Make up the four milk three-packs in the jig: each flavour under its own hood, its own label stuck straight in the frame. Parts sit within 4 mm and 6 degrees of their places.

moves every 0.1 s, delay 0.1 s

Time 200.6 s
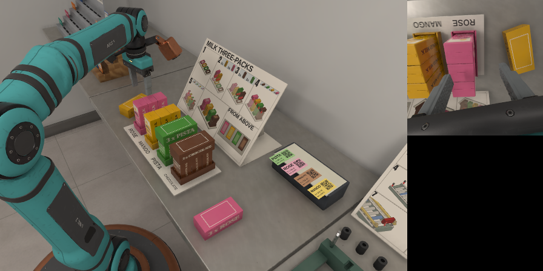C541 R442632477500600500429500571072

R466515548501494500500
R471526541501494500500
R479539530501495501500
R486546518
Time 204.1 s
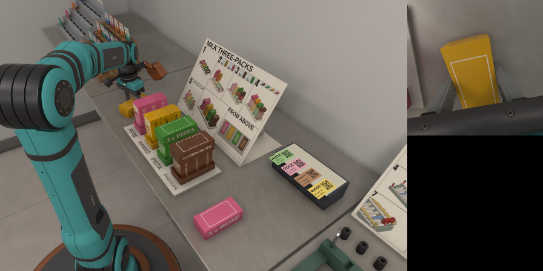C541 R427667499500600500422500562056

hold
hold
hold
R500491498500501500500
R500482497500502500500
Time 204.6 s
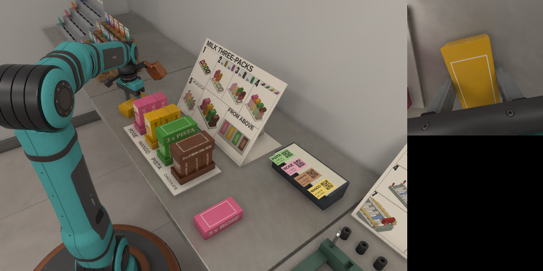C541 R427667499500600500422500562055

R501470496500503500500
R502462495500504500500
R504454495500505500500
R504447495500505500500
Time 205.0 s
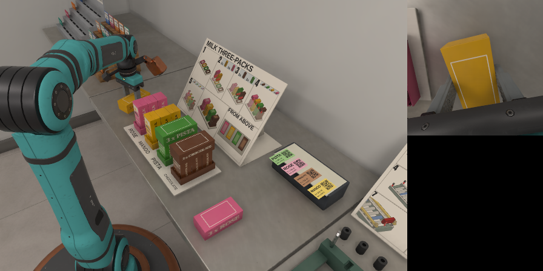C541 R427660498500600500423500564055

R505441493500506500500
R506438489500506500500
R512441481500507500500
R518448471500507500500
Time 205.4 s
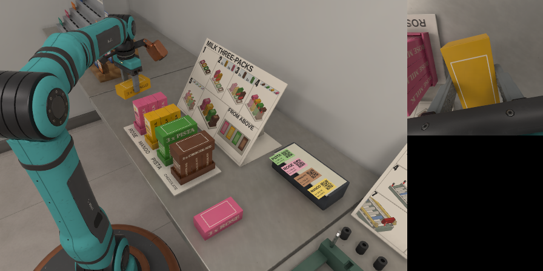C541 R429641497500600500428500569055

R527464460499507500500
R533479453499506500500
R537491448499506500500
R538496447500506499500
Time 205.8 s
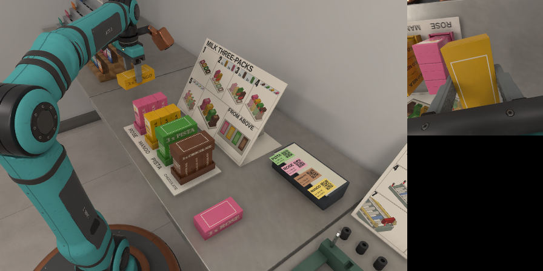C541 R437627486499600500434500575055

R537499447500506499500
R536499448500505499500
R533499451499505499500
R530499455499504499500
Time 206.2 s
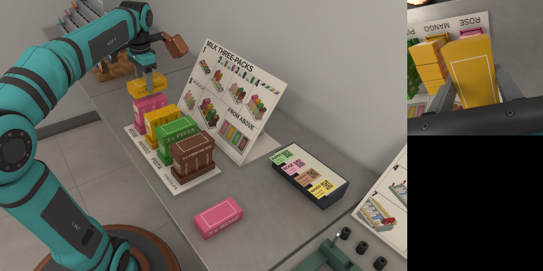C541 R450627468499600500439499579055

R526499460499504499500
R523501466500503499500
R517507475
R511513483500502499500
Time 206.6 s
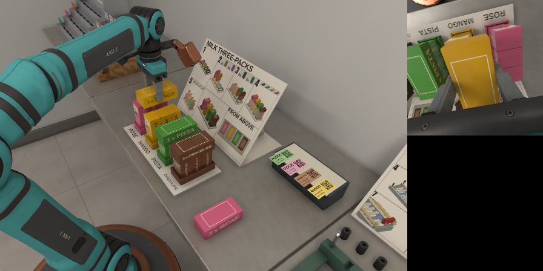C541 R459626454500600500443500582055

R505518491
R502517496
R500511498
hold
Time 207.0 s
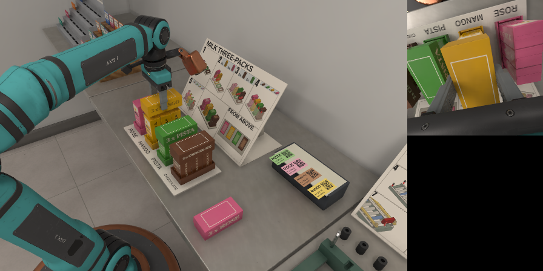C541 R462632450500600500444500583055

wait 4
R499499500
hold
hold
R498501500
R497503500500499500500
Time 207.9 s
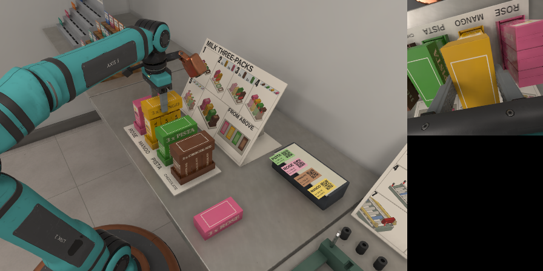C541 R462633450500600500444500583055

R497505501
R498506501
R498506501
R498507500
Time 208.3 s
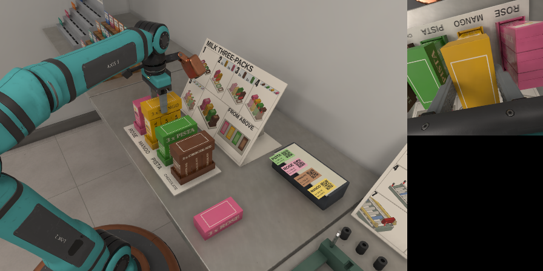C541 R462635451500600500444500583055

R499506500
R499506500
R499499500
hold
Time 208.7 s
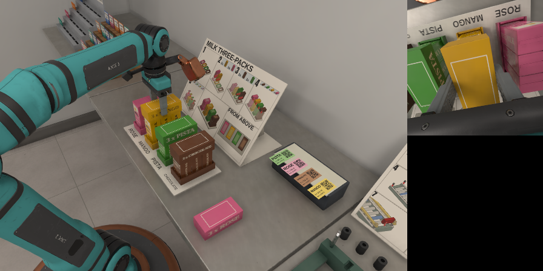C541 R462637451500600500444500583055

R499495499
hold
hold
hold
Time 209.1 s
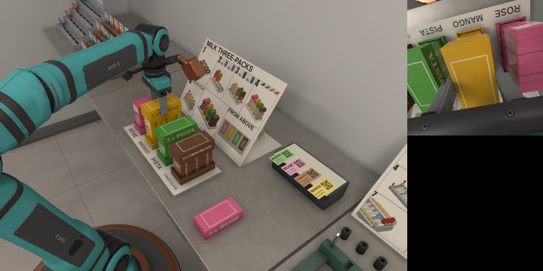C541 R462636451500600500444500583055

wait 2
R500498499
R501499499
R500501499
R500504499
R499506499
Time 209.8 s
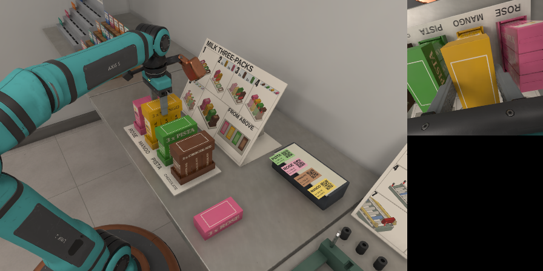C541 R462637451500600500444500583055

R499507499
R499507500
R499507500
R499507500
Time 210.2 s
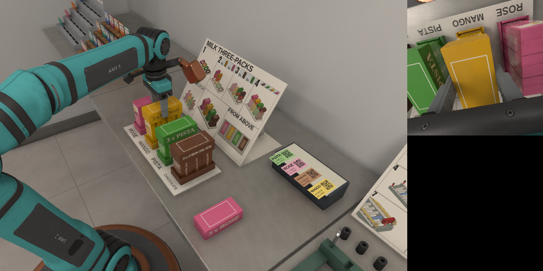C541 R462639451500600500444500583055

R499506499
R499506499
R499506499
R499507499
